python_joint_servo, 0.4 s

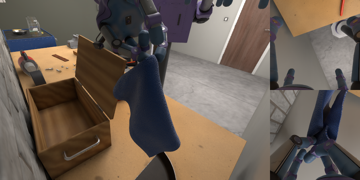R joints 66 12 58 61 -83 -80, 943 -276 393, 79 39 -47, -32 92 23, 2, tips 0 -8 178, -23 0 138, -1 13 180, -50 0 179. L joints 116 -20 2 79 -158 156, 685 -7 500, 0 0 -100, -44 -90 0, 195, tips 0 110 179, 110 0 179, 0 -110 179, -110 0 179. Camera 1196 -324 478, -84 7 -54, 5 100 5
right.servo_j([1.157, 0.201, 1.008, 1.064, -1.444, -1.403])
right.gripper.move(0.002)
right.move_thumb(0.000, -0.008, 0.178)
right.move_index(-0.023, 0.000, 0.138)
right.move_middle(-0.001, 0.013, 0.180)
right.move_ring(-0.050, 0.000, 0.179)
left.servo_j([2.023, -0.351, 0.039, 1.374, -2.765, 2.718])
left.gripper.move(0.195)
left.move_thumb(0.000, 0.110, 0.179)
left.move_index(0.110, 0.000, 0.179)
left.move_middle(0.000, -0.110, 0.179)
left.move_ring(-0.110, 0.000, 0.179)

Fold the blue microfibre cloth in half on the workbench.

right.servo_j([1.195, 0.075, 0.984, 0.956, -1.686, -1.418])
right.gripper.move(0.000)
right.move_thumb(0.000, -0.003, 0.175)
right.move_index(-0.023, 0.000, 0.137)
right.move_middle(0.000, 0.004, 0.174)
left.servo_j([2.023, -0.351, 0.038, 1.373, -2.762, 2.715])
